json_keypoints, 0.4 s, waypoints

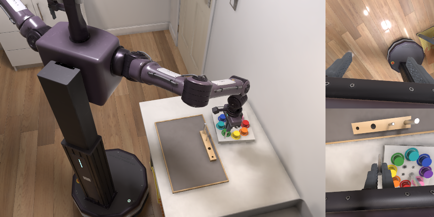R 197 -639 168, 0 0 -100, 83 56 0, 8. L 438 421 342, 0 0 -100, 0 -100 0, 110. Base. Camera -688 -643 1302, 59 23 -77, 38 -92 2
{"right": {"points": [197.5, -639.2, 287.9, 185.5, -646.5, 167.9, 208.5, -630.9, 167.9]}, "left": {"points": [438.1, 420.6, 462.3, 437.7, 355.7, 342.3, 437.8, 485.7, 342.3]}, "base": [0.0, 0.0, 0.000]}

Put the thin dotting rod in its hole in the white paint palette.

{"right": {"points": [308.4, -673.3, 274.5, 300.0, -678.8, 154.5, 316.5, -667.6, 154.4]}, "left": {"points": [436.5, 421.2, 462.6, 436.4, 356.0, 342.6, 436.5, 486.0, 342.5]}, "base": [-0.1, 0.1, 0.000]}
